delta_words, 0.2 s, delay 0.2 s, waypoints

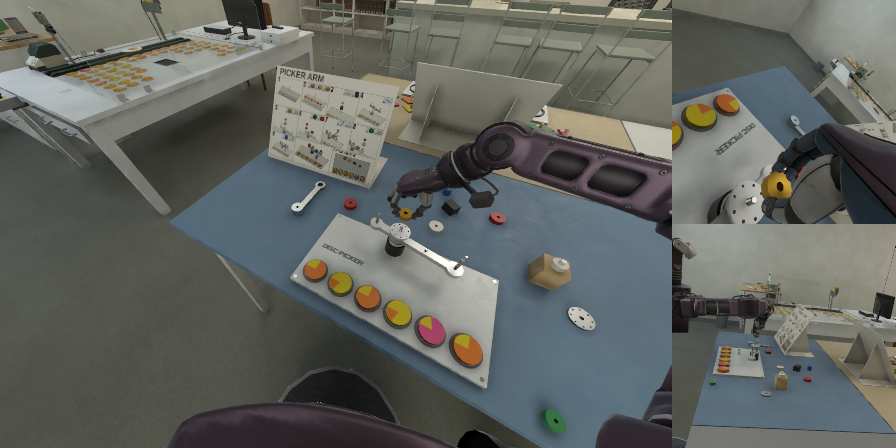R 149 357 321, 0 100 0, -93 0 38, 21, tips 12 21 104, 20 55 105, 5 56 105, -9 36 47, -18 35 43. Base. Camera 511, 0 78 63, 100 0 0

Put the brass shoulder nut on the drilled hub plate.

R down 14 away 2 cw 1 close 15t501517495i499493498m500491496r500500500l501500500 B499500500
